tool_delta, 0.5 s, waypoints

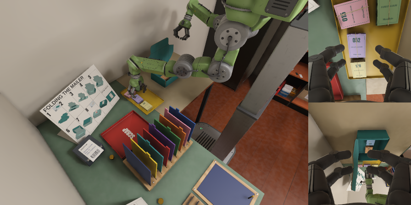R 204 669 1261, -35 86 -37, 73 0 -69, 28, tips 19 -22 130, 18 22 131, -18 22 130, -18 -22 131. L -116 824 802, 1 100 0, 76 -1 65, 63, tips 19 40 147, 18 -39 147, -18 -40 146, -18 40 147. Base. Camera 1680, 0 76 65, 100 0 0

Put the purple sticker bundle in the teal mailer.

R501500499500500500501t500500501i500500500m500500500r500500500 L499493511501500495500t500500500i500500500m500499500r500500500 B501500500
